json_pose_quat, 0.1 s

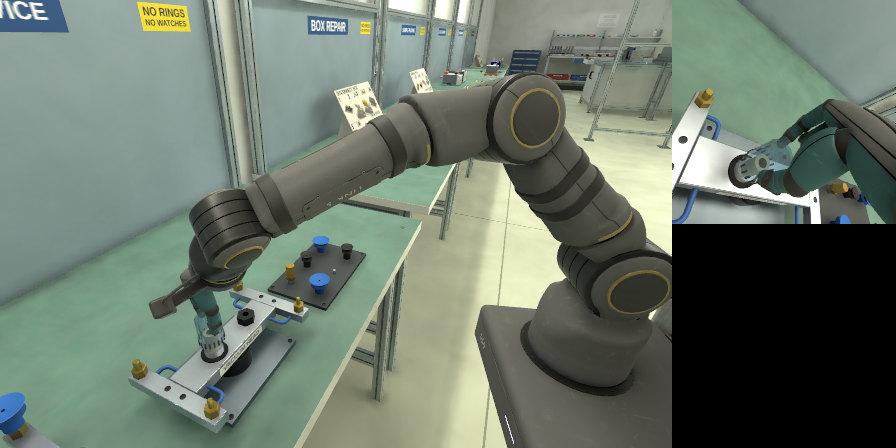R 604 80 946, 0 0 -100, 75 -66 0, 19, tips 13 17 104, 13 60 105, 6 38 53. Base. Camera 374 424 1301, 12 -87 -48, -99 -13 0
{"arm": {"position": [0.604, 0.080, 0.946], "rotation": [0.002, 0.911, 0.411, 0.000], "gripper": 0.019, "thumb": [0.013, 0.017, 0.104], "index": [0.013, 0.060, 0.105], "middle": [0.006, 0.038, 0.053]}, "base": [0.000, 0.000, 0.000]}

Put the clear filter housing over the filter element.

{"arm": {"position": [0.604, 0.080, 0.940], "gripper": 0.004, "thumb": [0.014, 0.028, 0.102], "index": [0.014, 0.051, 0.103], "middle": [0.006, 0.038, 0.052]}}
